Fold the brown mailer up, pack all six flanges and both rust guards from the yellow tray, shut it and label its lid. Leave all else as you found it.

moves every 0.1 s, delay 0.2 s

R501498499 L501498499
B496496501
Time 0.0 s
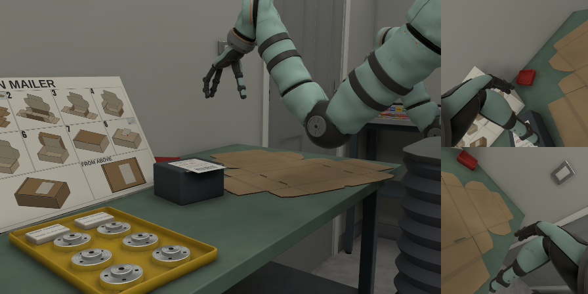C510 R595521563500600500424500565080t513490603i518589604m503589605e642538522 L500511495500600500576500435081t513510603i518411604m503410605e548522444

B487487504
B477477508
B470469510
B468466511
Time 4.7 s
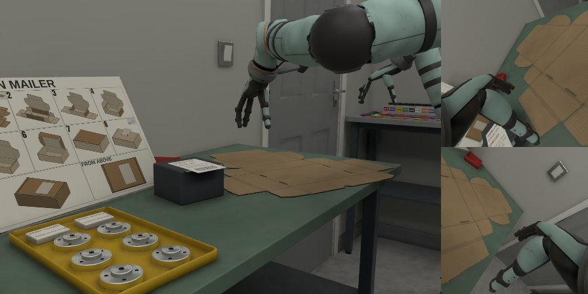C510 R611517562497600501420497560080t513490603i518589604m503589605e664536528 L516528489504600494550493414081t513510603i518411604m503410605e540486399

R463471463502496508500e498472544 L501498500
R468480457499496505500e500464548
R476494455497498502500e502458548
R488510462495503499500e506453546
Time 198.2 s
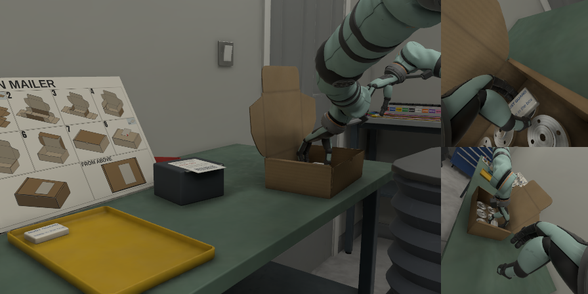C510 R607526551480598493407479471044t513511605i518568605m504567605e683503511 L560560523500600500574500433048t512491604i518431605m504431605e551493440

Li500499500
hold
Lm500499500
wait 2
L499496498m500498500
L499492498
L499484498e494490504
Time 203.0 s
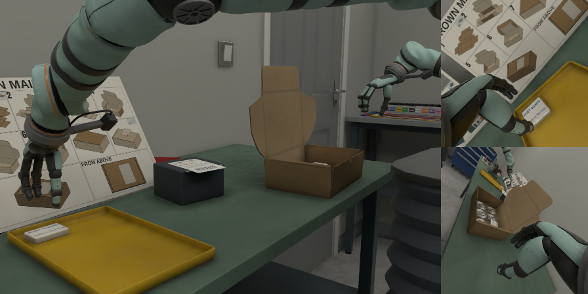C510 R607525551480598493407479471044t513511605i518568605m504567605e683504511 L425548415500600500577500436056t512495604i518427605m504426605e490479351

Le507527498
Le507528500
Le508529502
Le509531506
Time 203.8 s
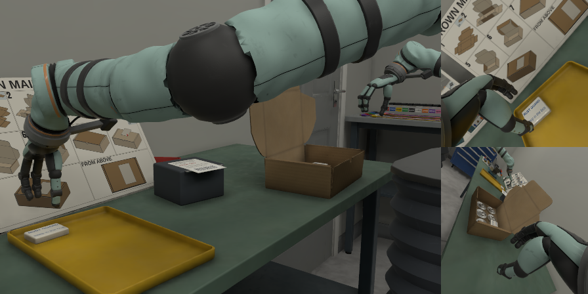C510 R607525551480598494407479471044t513511605i518568605m504567605e683503511 L424548415501600500577500436056t512495604i518427605m504426605e497500351

L500498500e510522520
Le505511512
L501498500
hold
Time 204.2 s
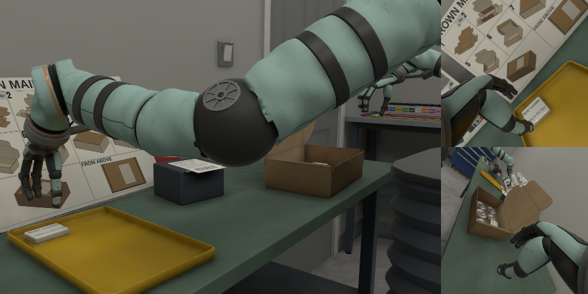C510 R607525551480598493407479471044t513511605i518568605m504567605e683504511 L424548415501600501577500436056t512495604i518427605m504426605e502512358

hold
L501507498
L501515497
L502521496
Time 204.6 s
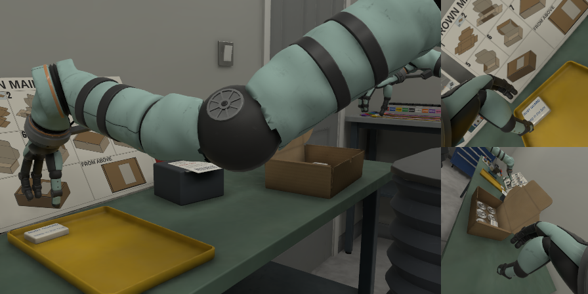C510 R607525551480598494407479471044t513511605i518568605m504567605e683504511 L425549415500600500577500436056t512495604i518427605m504426605e502513359

L502523496
L501519498
L501514499
L501509500
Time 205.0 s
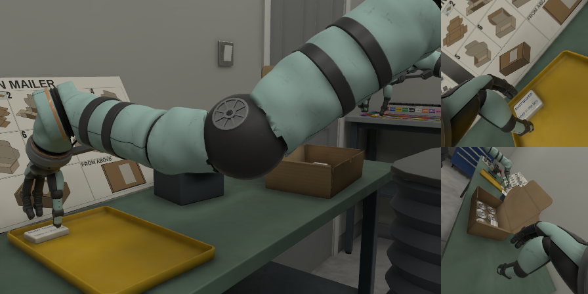C510 R607525551480598493407479471044t513511605i518568605m504567605e683504511 L425557413500600500577500436056t512495604i518427605m504426605e504515359

L501505500
L500502499500499500500
L500501499
hold
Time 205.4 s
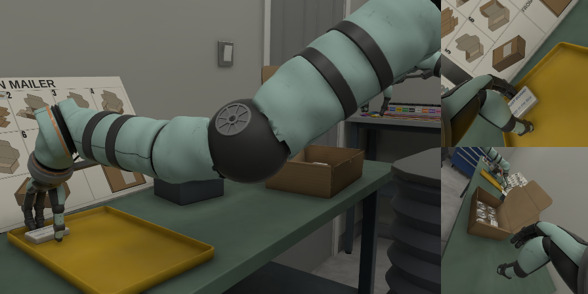C510 R607525551480598494407479471044t513511605i518568605m504567605e683504511 L425562414500600500577500436055t512495604i518427605m504428605e505516360

hold
Lt500497500i500503500m500502500
Lt500492500i500508500m500508500
Lt500488500i500512500m500512500
Lt500488500i500512500m500512500
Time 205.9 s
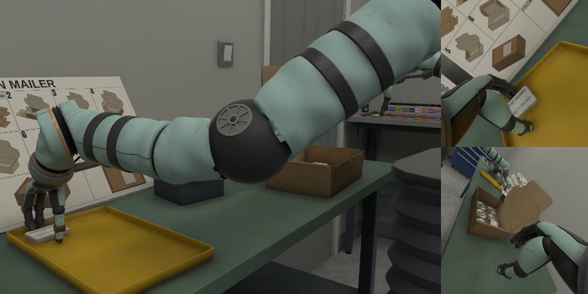C510 R607525551480598493407479471044t513511605i518568605m504567605e683504511 L425562414500600500577500437051t512493605i518430605m504429605e505516360

Lt500489500i500512500m500512500
Lt500498500i500502500m500500499
Lt501488498i500506499m500502499
Lt502479495i499510497m500503498
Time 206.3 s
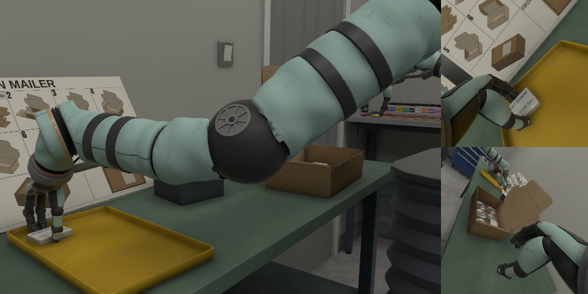C510 R607525551480598493407479471044t513511605i518568605m504567605e683504511 L425563414500600500577500437036t512487605i518439606m504439606e505516360

Lt502478494i499512496m500506498
Lt502476494i499516496m500510498
Lt502478495i500517496
hold
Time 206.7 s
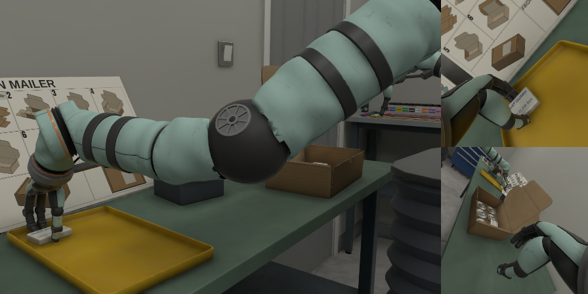C510 R607525551480598494407479471044t513511605i518568605m504567605e683504511 L425563414500600500577500437034t513485604i517438605m504438605e505516360

Lt501477494
hold
L501497499
L501494499
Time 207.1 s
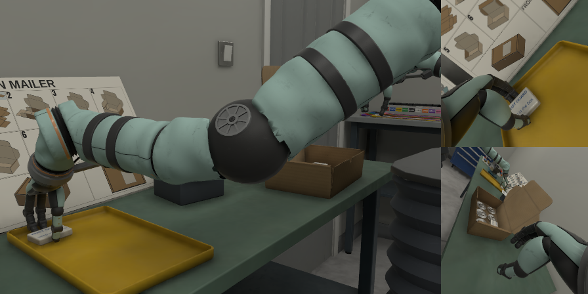C510 R607525551480598494407479471044t513511605i518568605m504567605e683504511 L425563414500600500577500437034t513486605i518439605m503439606e505516360

L501486499
L503477499
L509467497
L516461497
